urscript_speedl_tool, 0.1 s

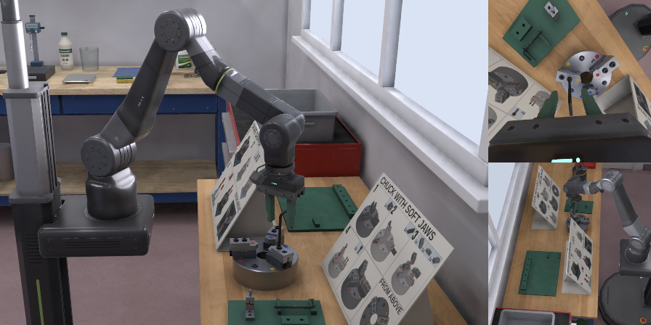R 98 626 1351, 5 100 6, -82 1 58, 45. Base. Camera 805, 0 33 94, 100 -1 0

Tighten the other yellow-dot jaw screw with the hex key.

speedl(in_tool([0.000, 0.000, 0.000, 0.00, 0.00, 0.00]), a=5)
rq_move(94)
set_base([0.000, 0.000, 0.00])
